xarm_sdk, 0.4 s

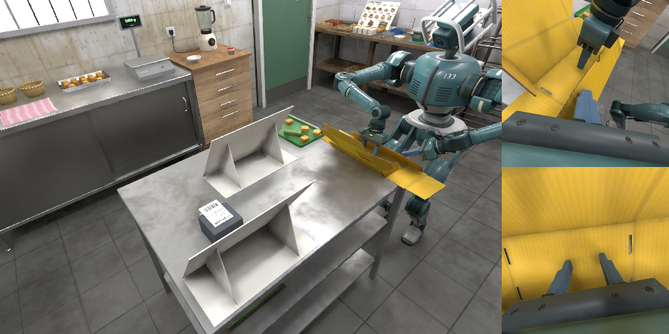R 475 -45 836, 16 0 -99, 2 -100 0, 50. L 424 97 886, 21 -79 -58, -97 -26 0, 0. Base. Camera 1556 527 1634, -46 -65 -60, -79 61 -6
right.set_servo_cartesian([475.1, -44.9, 836.2, 179.9, -9.0, 1.0])
right.set_gripper_position(384)
left.set_servo_cartesian([424.0, 97.1, 886.0, -179.9, -54.7, -75.2])
left.set_gripper_position(0)
base.move(0.0, 0.0, 0.0)

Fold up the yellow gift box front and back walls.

right.set_servo_cartesian([473.3, -45.0, 831.2, 184.0, -9.0, 0.3])
right.set_gripper_position(387)
left.set_servo_cartesian([407.8, 103.1, 891.8, -181.4, -64.3, -77.7])
base.move(0.0, 0.1, 0.0)
